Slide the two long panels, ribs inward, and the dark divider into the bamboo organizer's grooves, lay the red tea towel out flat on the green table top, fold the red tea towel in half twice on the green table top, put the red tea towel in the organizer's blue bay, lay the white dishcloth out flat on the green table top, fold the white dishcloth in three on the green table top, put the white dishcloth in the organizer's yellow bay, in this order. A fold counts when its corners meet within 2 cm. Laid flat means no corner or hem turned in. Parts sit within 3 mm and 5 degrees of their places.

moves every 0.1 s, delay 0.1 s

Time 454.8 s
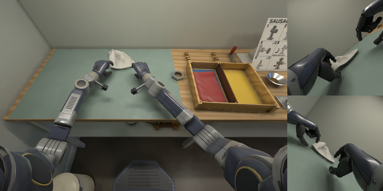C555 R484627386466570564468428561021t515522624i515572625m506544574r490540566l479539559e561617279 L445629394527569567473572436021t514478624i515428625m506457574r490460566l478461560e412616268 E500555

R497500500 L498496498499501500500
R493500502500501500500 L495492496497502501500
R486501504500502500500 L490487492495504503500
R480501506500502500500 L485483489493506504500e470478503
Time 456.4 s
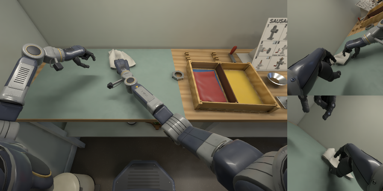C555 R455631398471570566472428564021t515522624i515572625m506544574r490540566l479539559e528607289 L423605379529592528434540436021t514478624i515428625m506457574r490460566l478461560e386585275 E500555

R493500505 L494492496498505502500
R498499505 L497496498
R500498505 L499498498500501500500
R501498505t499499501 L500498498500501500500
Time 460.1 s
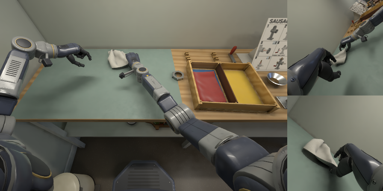C555 R473631413475575562472433569021t515522624i515572625m506544574r490540566l479539559e532602295 L420602378529593524429538440021t514478624i515428625m506457574r490460566l478461560e385582277 E500555

R510498502
R509498502
R507498501
R506498500
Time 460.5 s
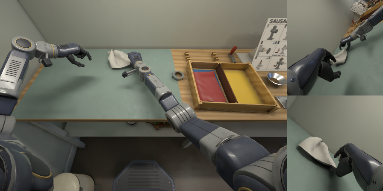C555 R476631414475575562472433569021t515522624i515572625m506544574r490540566l479539559e533602296 L420602378529593524429538440021t514478624i515428625m506457574r490460566l478461560e385582277 E500555

hold
hold
R502498498
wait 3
R501499498
R501499499
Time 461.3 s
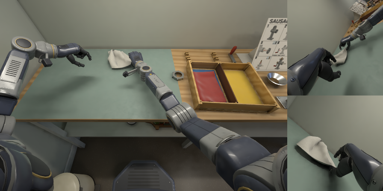C555 R477631415475575562473433569021t515521624i515572625m506544574r490540566l479539559e533602296 L420602378529593524429538440021t514478624i515428625m506457574r490460566l478461560e385582277 E500555

R502498500t499497500
R501499501e501495504
R501499501e506493507
hold
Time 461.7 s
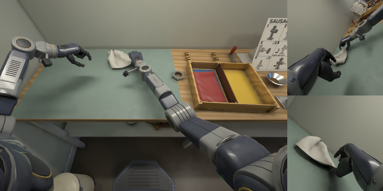C555 R476631416475575562472433569021t514521624i515572625m506544574r490540566l479539559e533600298 L420602378529593524429538440021t514478624i515428625m506457574r490460566l478461560e385582277 E500555

R502499499
hold
Rt500497501
hold
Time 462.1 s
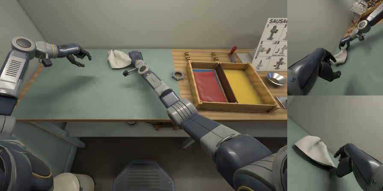C555 R477631416475575562473433569022t515521624i515572625m506544574r490540566l479539559e534599299 L420602378529593524429538440021t514478624i515428625m506457574r490460566l478461560e385582277 E500555

hold
R501500496t500501500i500498500
R502501495t501507499i501492499m500500499r500500499l500500499
R502501494t501517496i502482496m500500497r500500497l500500498
R502500494t501519495i502480494m500500497l501500497
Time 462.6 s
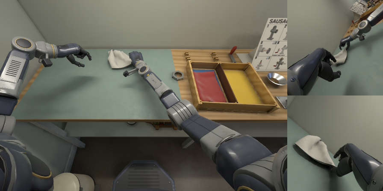C555 R477632415475575562472433569010t516529623i516563624m507544573r490540565l479539559e534601297 L420603378529593524429538440021t514478624i515428625m506457574r490460566l478461560e385582277 E500555

R501498495t502523492i503478492m500500497r500500497 L501499498
R501498495t502517494m500500497r500500497l501501497
R502498494t500495502i499505503m500500503r500500502l500500502e493505494
R503499495t501508498i501493498m500500501r500500501l500500501
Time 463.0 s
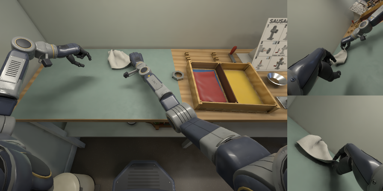C555 R477633414475574562473433569000t516538621i517554622m507544570r490540562l479539556e532603295 L420603377529593524429538440021t514478624i515428625m506457574r490460566l478461560e385582277 E500555

R502499495t502520492i503481492m500500498r500501499l500501499
R503500495t502523490i504478489m500500497r500500497l500500497
Rt503523490m500500497r500500497l500500498
Rt502524489i503477488m500500497r500500497l500500498
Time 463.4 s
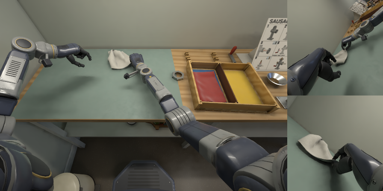C555 R478633413475574562472433569000t517539622i518554623m507544568r490540561l479539555e532604293 L420603377529593524429538440021t514478624i515428625m506457574r490460566l478461560e385582277 E500555

Rt502525489m500500497l500501498
Ri504476488m500500497r500501497l500501498
Rt503525488i505475487m500500497l500501498
Rt503526488r500501498
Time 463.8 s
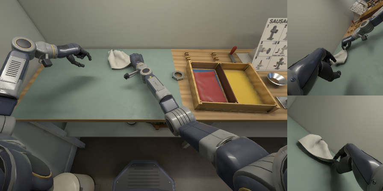C555 R478633413475574562472433569000t516539622i517554624m507544565r490541558l479541552e532604294 L420603377529593524429538440021t514478624i515428625m506457574r490460566l478461560e385582277 E500555

Rm500501498l500501499
Ri505474487r500501499l500501499
hold
Rt503527487i505474486r499501499
Rt503528487i505473486
R501494499e504498503
R501491499e513496508
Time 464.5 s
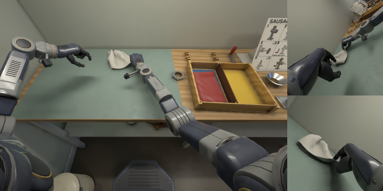C555 R478633413475574562473433569000t516539623i517553624m507545563r490543556l478542551e532604294 L420603377529593524429538440021t514478624i515428625m506457574r490460566l478461560e385582277 E500555

R502492498499500499500t503530486i505473485
R503493496497500499500i505472485
R502491496496500499500
R501488496495500499500
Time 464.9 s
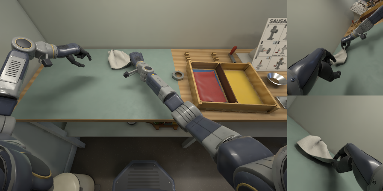C555 R478630413476576560471435571000t516539624i517553625m507545563r489543556l478542551e543600299 L420603377529593524429538440021t514478624i515428625m506457574r490460566l478461560e385582277 E500555

R501486496495500499500
R501485497495500498500t503531485
R501485497494499498500
R501487497495500499500
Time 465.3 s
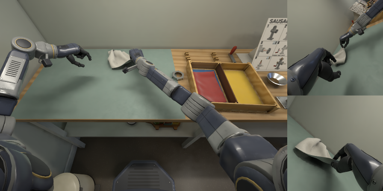C555 R478624411479582553469443576000t516539624i517553625m507545563r489543556l478542551e550592305 L420603377529593524429538440021t514478624i515428625m506457574r490460566l478461560e385582277 E500555

R501490497496500499500
R501494497i505471484
R501496499
hold
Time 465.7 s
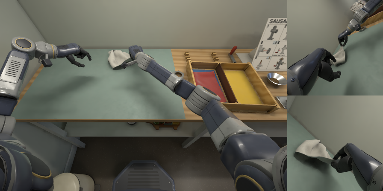C555 R479621411480584551469446578000t516539624i517553625m507545563r489543556l478542551e551590307 L420603377529593524429538440021t514478624i515428625m506457574r490460566l478461560e385582277 E500555

hold
Ri505471484
hold
hold
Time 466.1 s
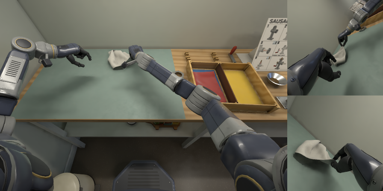C555 R478621411480584550469446578000t516538624i517553625m507545563r489543556l478542551e551589307 L420603377529593524429538440021t514478624i515428625m506457574r490460566l478461560e385582277 E500555

hold
hold
hold
hold
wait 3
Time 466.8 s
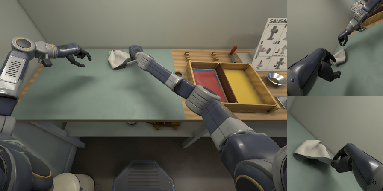C555 R478621411480584550469446578000t516539624i517553625m507545563r489543556l478542551e551590307 L420603377529593524429538440021t514478624i515428625m506457574r490460566l478461560e385582277 E500555

hold
hold
hold
hold
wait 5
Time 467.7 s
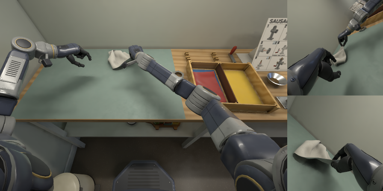C555 R478621411480584550469446578000t515539624i517553625m507545563r489543556l478542551e551590307 L420603377529593524429538440021t514478624i515428625m506457574r490460566l478461560e385582277 E500555

hold
hold
hold
hold
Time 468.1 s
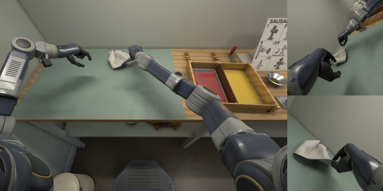C555 R478621411480584550469446578000t515539624i517553625m507545563r489543556l478542551e551590307 L420603377529593524429538440021t514478624i515428625m506457574r490460566l478461560e385582277 E500555

hold
hold
hold
hold
Rt504531485
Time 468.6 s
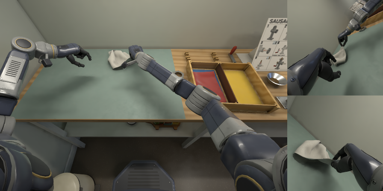C555 R478621411480584550469446578000t515539624i517553625m507545563r489543556l478542551e551590307 L420603377529593524429538440021t514478624i515428625m506457574r490460566l478461560e385582277 E500555

hold
hold
hold
hold
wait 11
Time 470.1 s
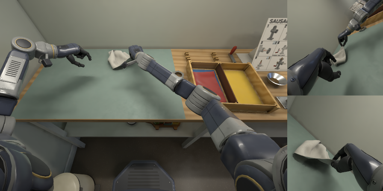C555 R478621411480584550469446578000t515539624i517553625m507545563r489543556l478542551e551590307 L420603377529593524429538440021t514478624i515428625m506457574r490460566l478461560e385582277 E500555

hold
R501499498
R501496497499500500500
R502492497
R502485495498501499500
R501480492497502499500
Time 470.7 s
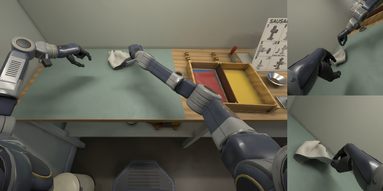C555 R479618410480585549469447579000t515539624i517553625m507545563r489543556l478542551e552588308 L420603377529593524429538440021t514478624i515428625m506457574r490460566l478461560e385582277 E500555

R500474490496502498500e504485507
R500471490495502498500
R500470490495502498500
R501470489495502498500
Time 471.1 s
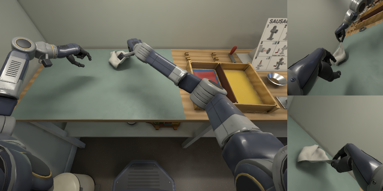C555 R478606406484589544470454584000t515539624i517553625m507545563r489543556l478542551e554582310 L420603377529593524429538440021t514478624i515428625m506457574r490460566l478461560e385582277 E500555

R502470488495502498500
R502470488495503499500
R502469488496503499500e500482506
R503470486496502499500
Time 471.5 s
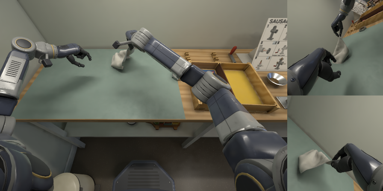C555 R479592400488592537473461588000t515539624i517553625m507545563r489543556l478542551e555575313 L420603377529593524429538440021t514478624i515428625m506457574r490460566l478461560e385582277 E500555

R505470485496502499500
R505470484496503499500
R505470484497503499500
R505470484497503499500
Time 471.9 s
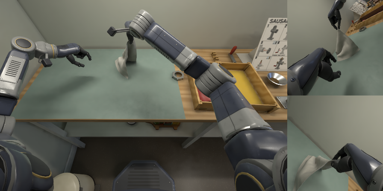C555 R481580394490594533476465591000t515539624i517553625m507545563r489543556l478542551e556569314 L420602377529593524429538440021t514478624i515428625m506457574r490460566l478461560e385582277 E500555

R506470484496503499500e499480504
R505469484496502499500
R506470484496503499500
R506470483496503499500
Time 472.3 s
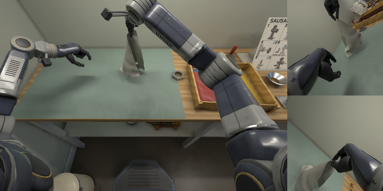C555 R483567387493596528480471593000t515539624i517553625m507545563r489543556l478542551e555560316 L420602377529593524429538440021t514478624i515428625m506457574r490460566l478461560e385582277 E500555

R507470483498502499500
R508470482499502499500
R509471481499503500500
R508471481499503500500e500481500
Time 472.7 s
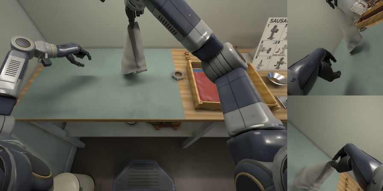C555 R486554380495596526483473595000t515539624i517553625m507545563r489543556l478542551e555553316 L420602377529593524429538440021t514478624i515428625m506457574r490460566l478461560e385582277 E500555

R508472482499503500500
R508472482499503500500
R509472482499503500500
R508472481499502499500
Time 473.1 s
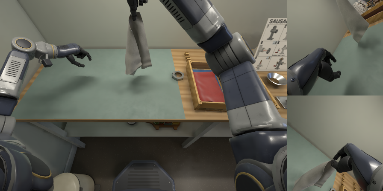C555 R489542372496597525487474596000t515539624i517553625m507545563r489543556l478542551e555546316 L420603377529593524429538440021t514478624i515428625m506457574r490460566l478461560e385582277 E500555

R507475482499502499500
R506478485499502500500e499483498
R505485490
R505491494499501500500
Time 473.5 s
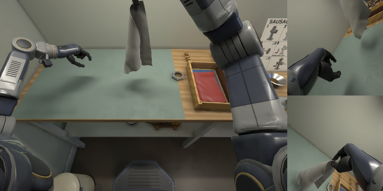C555 R491534366497597524490476596000t515539624i517553625m507545563r489543556l478542551e555540315 L420603377529593524429538440021t514478624i515428625m506457574r490460566l478461560e385582277 E500555

R503496497
hold
hold
hold
